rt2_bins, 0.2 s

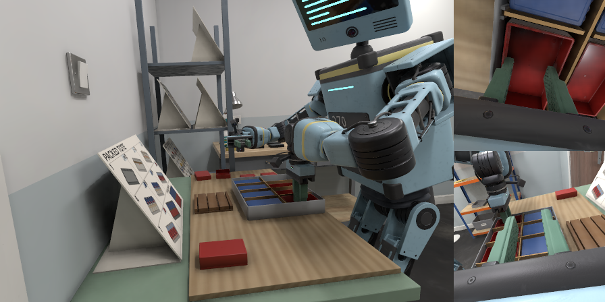R 449 -155 192, -4 100 0, 100 4 0, 31. L 322 135 45, -1 0 -100, 4 -100 0, 40. Base. Camera 610 909 344, -8 -98 -16, -99 9 -5

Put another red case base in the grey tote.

0 128 128 128 128 128 128 183 128 128 127 128 128 128 151 128 128 128
